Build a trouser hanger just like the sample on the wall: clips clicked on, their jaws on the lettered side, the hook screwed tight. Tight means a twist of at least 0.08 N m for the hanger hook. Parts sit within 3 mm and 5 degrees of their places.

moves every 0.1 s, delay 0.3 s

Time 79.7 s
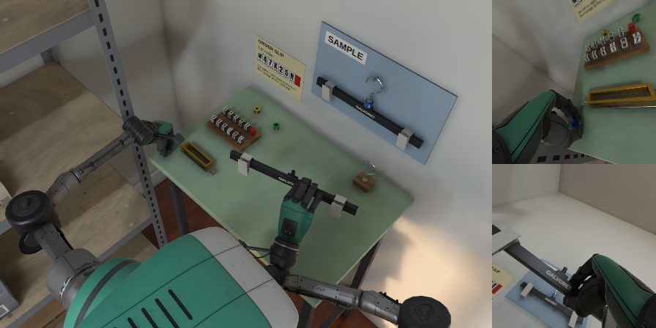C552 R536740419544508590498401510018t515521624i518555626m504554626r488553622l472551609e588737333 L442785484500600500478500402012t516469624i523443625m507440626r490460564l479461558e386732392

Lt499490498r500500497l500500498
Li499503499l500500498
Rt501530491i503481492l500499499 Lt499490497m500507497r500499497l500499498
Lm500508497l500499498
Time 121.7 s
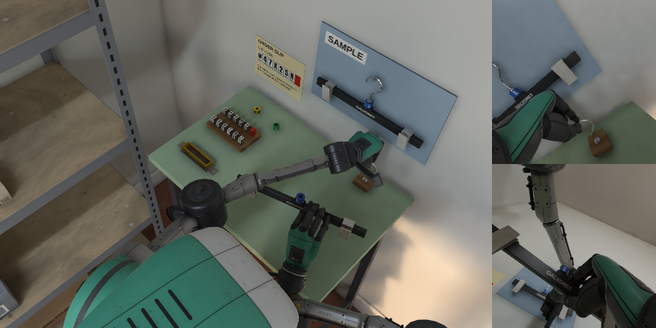C552 R541749409545497589493400500018t514521624i520555626m504555626r487554622l472549609e591747325 L587762456524594524434534433000t515462625i516446626m506456574r490460566l479461559e479730399

Lt502485495m500500497r500500497
Lt502486496i503515495m500500497r500500497l500500498
Lm500500497r500500497l500500498
hold
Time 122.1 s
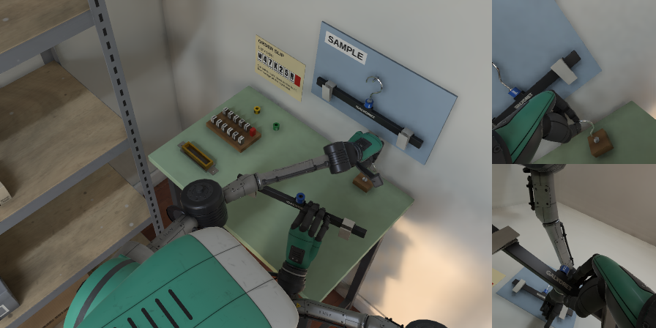C552 R541749409545497589493400500018t514521624i520555626m504555626r487554622l472549609e591747325 L587763456523594524434534433000t515459624i516446626m507456571r490460563l479461556e479730399

Li501515494m500500497r500499497l500499498
L500498500
L500495500t503486495m500500497r500499498l500499498
L499490499
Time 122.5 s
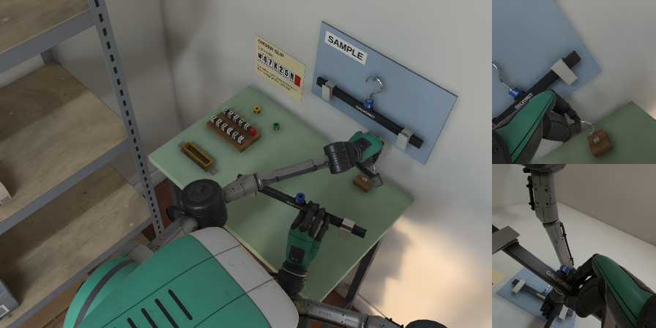C552 R541749409545497589493400500018t514521624i520555626m504555626r487554622l472549609e591747325 L587762456523594524434534433000t515460624i519447626m507456567r490460560l479461554e479730399

L498486498t504486495m500499498r499499498l500499499
L494482495
L489478491501499500500
L481475486501498499500r500498499l500499500e475491516
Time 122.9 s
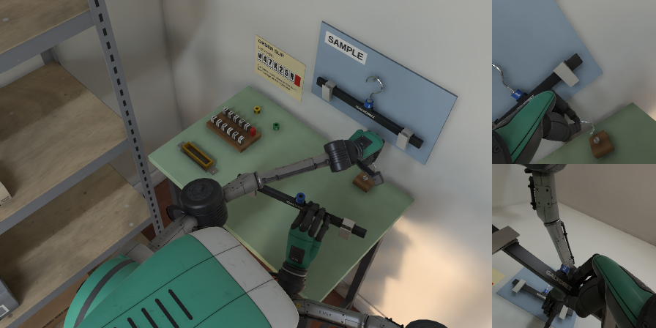C552 R541749409545497589493400500018t514521624i520555626m504555626r487554622l472549609e591747325 L587760455524594524434534433000t514460625i517447626m507456564r490459557l479460552e479730399

L476473481500497500500
L472472478499496500500
L471471476499496500500
L471471476500495500500
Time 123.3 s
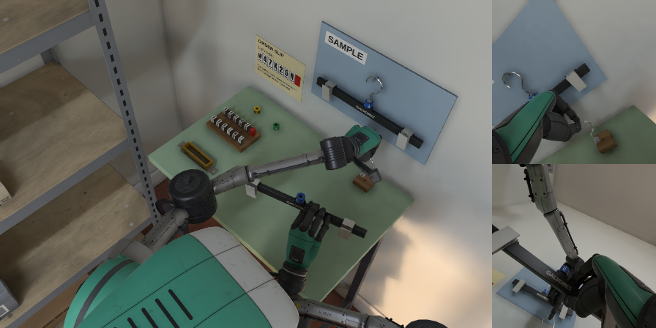C552 R541749409545497589493400500018t514521624i520555626m504555626r487554622l472549609e591746325 L581751451524594526435535432000t515460625i517447626m507455563r490457556l478458551e473727403

L471471476500495500500
L471471475500495501500
L470471475500495501500e482485505
L470471475499495501500e484484504
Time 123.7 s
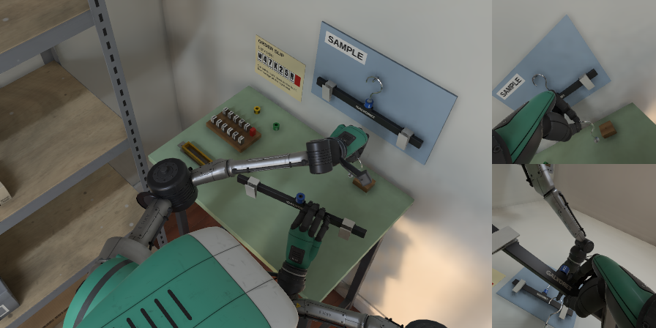C552 R541749409545497589493400500018t514521624i520555626m504555626r487554622l472549609e591746325 L569739442523593528440536428000t515460625i517447626m507455563r490457556l478458551e461724408

L470471475499495500500e485485503
L470472474500495500500e487486502
L469473474500495501500e488486501
L467476473499495501500e488487500
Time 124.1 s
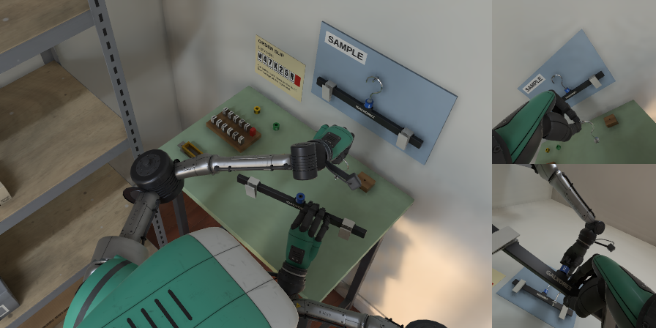C552 R541749409545497589493400500018t514521624i520555626m504555626r487554622l472549609e591746325 L557727431521593530445536424000t515460625i517447626m507455563r490457556l478458551e453719411

L467479473499495501500e487488500
L469485474500496501500e488491500
L473491478e489495501
L480497483e490497501
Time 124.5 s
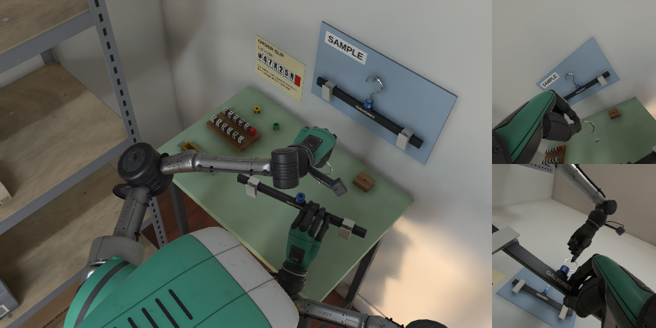C552 R541749409545497589493400500018t514521624i520555626m504555626r487554622l472549609e591747325 L544717421520593531451537421000t515460625i517447626m507455563r490457556l478458551e447714411

L487503489t505486495i502514495
L494504494
L498506497
hold
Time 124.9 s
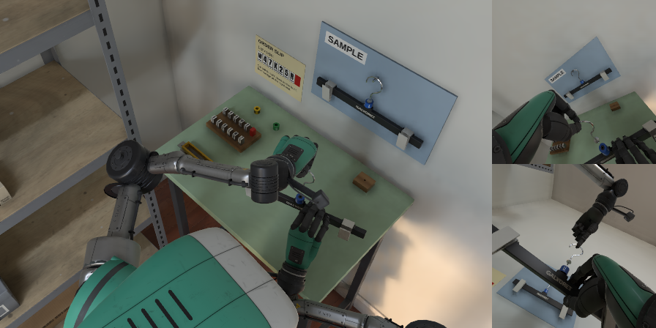C552 R541749409545497589493400500018t514521624i520555626m504555626r487554622l472549609e591747325 L534714413518593532453537420000t515460625i517447626m507455563r490457556l478458551e442711412

L500502500
hold
Lt502486495
hold
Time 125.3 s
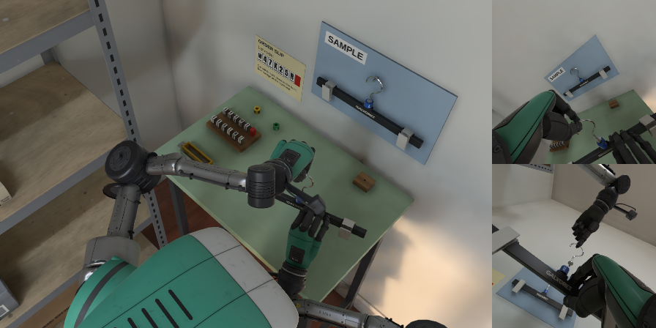C552 R541749409545497589493400500018t514521624i520555626m504555626r487554622l472549609e591747325 L533716412518593532453537420000t517460625i517447626m507455563r490457556l478458551e441712412

hold
hold
R500499498
R501498497e501504494
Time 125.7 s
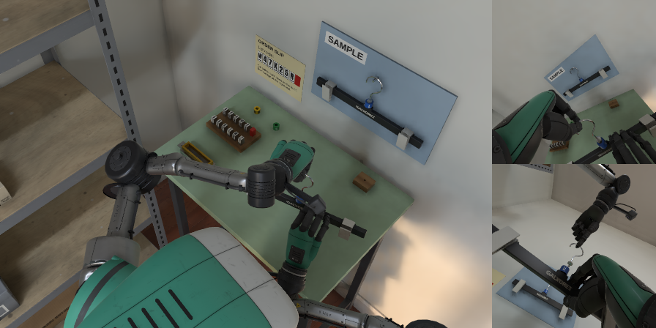C552 R541749409545497589493400500018t514521624i520555626m504555626r487554622l472549609e591747325 L533716412518593532453536420000t517460625i517447626m507455563r490457556l478458551e441712412

R501497496e502506491
R501497496e502506492
Re501504496
R501498499
R501497500
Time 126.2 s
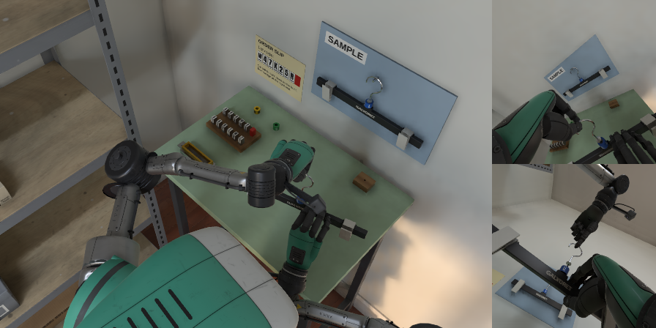C552 R541748408545497589493400500018t514521624i520555626m504555626r487554622l472549609e592748323 L533716412518593532453536420000t517460625i517447626m507455563r490457556l478458551e441712412

R500497500
R500497500
R500497500
R500498500 Lt501486495
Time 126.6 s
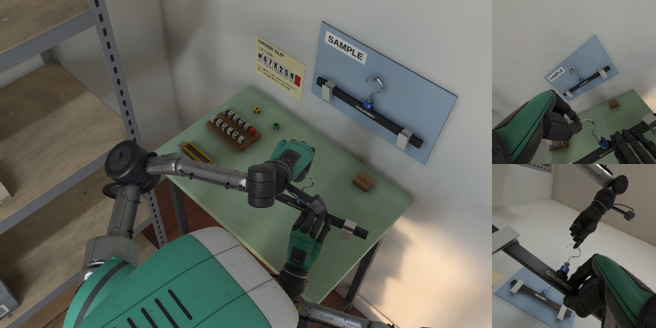C552 R542748407545497589493400500018t514521624i520555626m504555626r487554622l472549609e592749322 L533716412518593532453536420000t517460625i517447626m507455563r490457556l478458551e441712412

hold
hold
hold
hold
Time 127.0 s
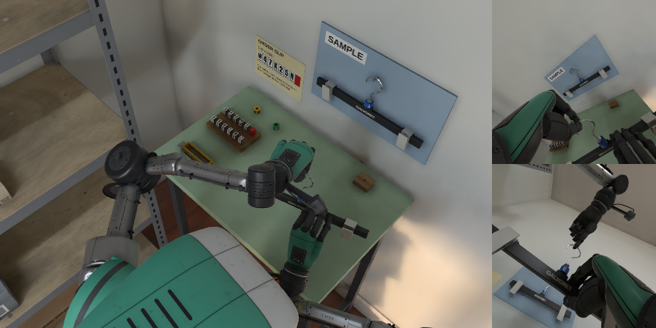C552 R542747407545497589493400500018t514521624i520555626m504555626r487554622l472549609e592748322 L533716412518593532453536420000t517460625i517447626m507455563r490457556l478458551e441712412

L502500499500503500500
L503502498500507499500
L502503498
L501504499500502500500
